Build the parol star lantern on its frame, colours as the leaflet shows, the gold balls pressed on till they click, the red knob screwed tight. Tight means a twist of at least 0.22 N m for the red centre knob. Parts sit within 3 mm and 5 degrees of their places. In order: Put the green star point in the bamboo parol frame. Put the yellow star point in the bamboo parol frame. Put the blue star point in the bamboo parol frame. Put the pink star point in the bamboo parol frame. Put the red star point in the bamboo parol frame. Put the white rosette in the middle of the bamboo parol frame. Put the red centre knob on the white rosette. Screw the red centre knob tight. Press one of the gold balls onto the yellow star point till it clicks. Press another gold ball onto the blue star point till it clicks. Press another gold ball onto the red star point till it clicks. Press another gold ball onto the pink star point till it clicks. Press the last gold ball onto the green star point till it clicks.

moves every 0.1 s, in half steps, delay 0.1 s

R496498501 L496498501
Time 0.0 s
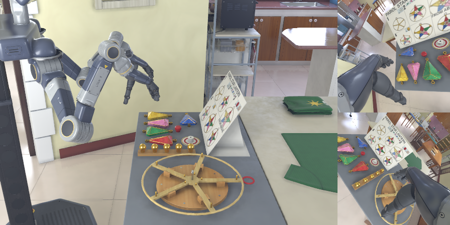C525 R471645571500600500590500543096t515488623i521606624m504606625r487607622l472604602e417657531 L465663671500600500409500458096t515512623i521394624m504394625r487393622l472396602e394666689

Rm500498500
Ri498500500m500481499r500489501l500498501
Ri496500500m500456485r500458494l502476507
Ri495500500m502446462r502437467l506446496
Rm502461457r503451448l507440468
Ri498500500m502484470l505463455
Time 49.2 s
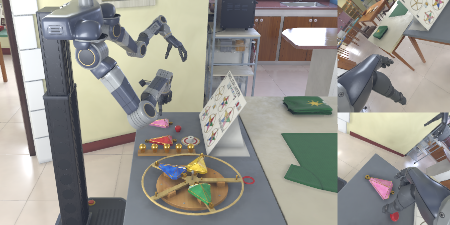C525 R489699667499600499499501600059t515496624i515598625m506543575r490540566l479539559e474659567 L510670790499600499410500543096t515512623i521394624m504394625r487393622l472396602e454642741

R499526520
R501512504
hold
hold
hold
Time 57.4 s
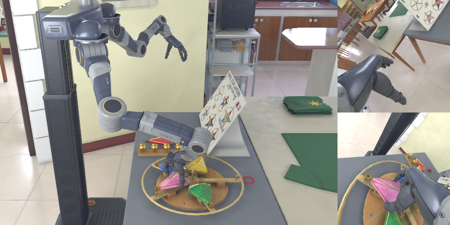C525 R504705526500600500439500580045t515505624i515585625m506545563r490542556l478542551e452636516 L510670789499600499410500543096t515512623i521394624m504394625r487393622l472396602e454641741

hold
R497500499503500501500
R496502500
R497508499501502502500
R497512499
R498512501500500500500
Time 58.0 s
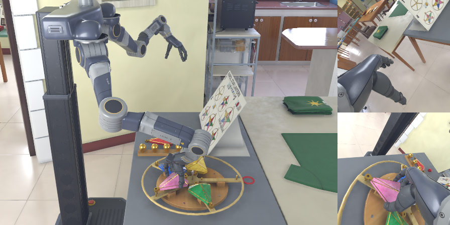C525 R504706525498600501440498580045t515505624i515585625m506545563r490542556l478542551e452636517 L510670789499600499410500543096t515512623i521394624m504394625r487393622l472396602e454641741

R498510501
R498506501
hold
hold
hold
R499508498
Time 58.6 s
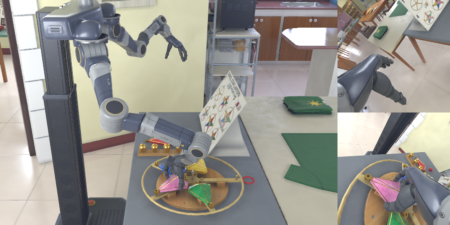C525 R504708526498600501440498580045t515505624i515585625m506545563r490542556l478542551e453637518 L510670789499600499410500543096t515512623i521394624m504394625r487393622l472396602e454641741

R499516498
R498516501
R498512501t500508500i501493500r500501500
Rt500503500i500498500
Rt500499500i500501500r500499500
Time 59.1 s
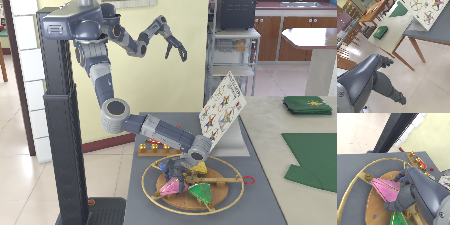C525 R504712526498600501440499580045t515505624i515585625m506545563r490542556l478542551e454638519 L510670789499600499410500543096t515512623i521394624m504394625r487393622l472396602e454641741

Rt500498500i500502500r500499500
Rt500497500i500503500
Rt500496500i500504500
Rt500492500i500510500m500499505r500500503l500498504
Rt500495500m500498507r500499504l500499503
Rm500499507r500499507l501498505
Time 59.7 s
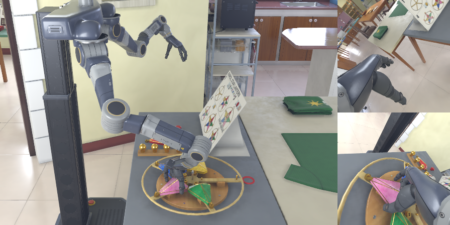C525 R504712526498600501440499580054t515499624i515592626m506544564r490542557l478541552e454638519 L510670789499600499410500543096t515512623i521394624m504394625r487393622l472396602e454641741

R496486501m500500506l501500503
R496464501r500500504l500500503
R496442519500504500500r500500502l500500502e482484481
R495428549500508500500m500500501r500500502e473486480
R492436580500512500500e470502490
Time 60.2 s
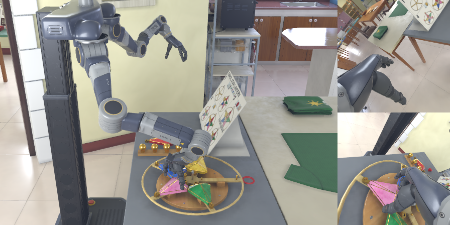C525 R504705527499600501441499581059t515497624i515598625m506543573r490541565l478540557e451636517 L510670789499600499410500543096t515512623i521394624m504394625r487393622l472396602e454642741

R488460603500518500500l501500501e471520502
R486484616502520499500e476532511
R487494618502522499500e483536517
R487500618500522500500l500499501e489536521
R487500618500522500500e494536524
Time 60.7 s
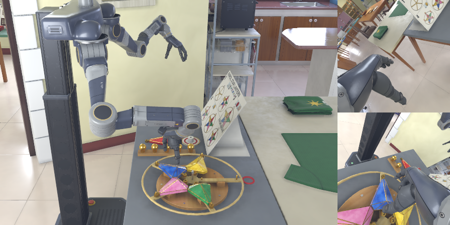C525 R502695555499600500454499589059t515497624i515598625m506543574r490541566l479540559e444642517 L510670789499600499410500543096t515512623i521394624m504394625r487393622l472396602e454642741

R485500617502522499500e497536525
R483500620502522499500e500534528
R482502620502522499500e508534531
R483502620502522499500e513532534
R485504617500522500500
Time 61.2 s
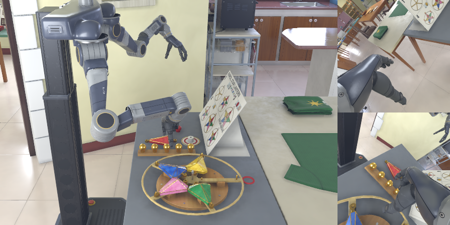C525 R498696588499600500474500596059t515497624i515598625m506543574r490540566l478539560e444651524 L510670789499600499410500543096t515512623i521394624m504394625r487393622l472396602e454641741

R486504616499522498500
R484514611501520497500
R483528603502518499500
R486534580502514499500
R491534550e510516526
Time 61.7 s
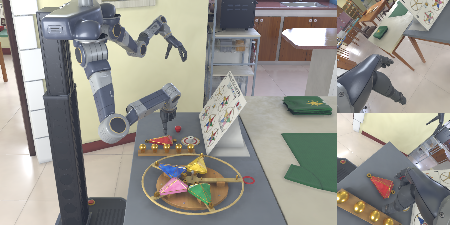C525 R494699620499600500493500600059t515497624i515598625m506543574r490540566l478539560e450659536 L510670790499600499410500543096t515512623i521394624m504394625r487393622l472396602e454641741

R496526523
R498512505499502498500
hold
hold
hold
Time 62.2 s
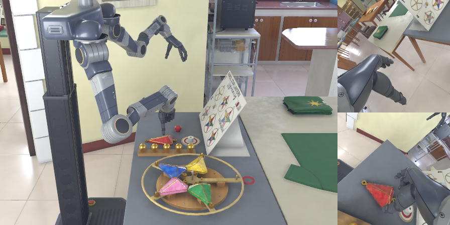C525 R493704627500600500496500600059t515497624i515598625m506543574r490540566l478539560e451662540 L510670789499600499410500543096t515512623i521394624m504394625r487393622l472396602e454642741

hold
hold
R500500496
hold
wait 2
R500520500
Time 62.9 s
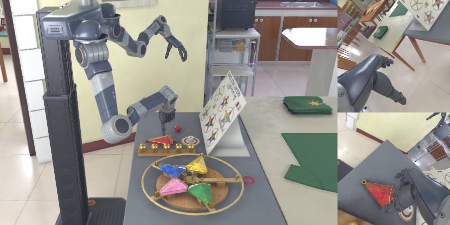C525 R494704627500600500496500600059t515497624i515598625m506543574r490540566l478539560e451662540 L510670790499600499410500543096t515512623i521394624m504394625r487393622l472396602e454642741

R501544502
R501556502
R498558501
R497546499
R497528499
